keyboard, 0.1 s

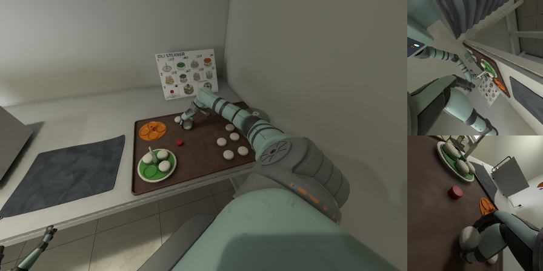R -90 527 568, -5 99 13, -95 0 -31, 44, tips 13 10 105, 18 67 105, 3 66 105. L -420 409 36, -34 21 91, -94 0 -35, 81, tips 13 10 103, 18 -89 104, 3 -90 105. Base. Head -44 47. Camera 1549, 0 73 68, 100 -1 0

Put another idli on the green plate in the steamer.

R> a10 r8 s12 e1 x15
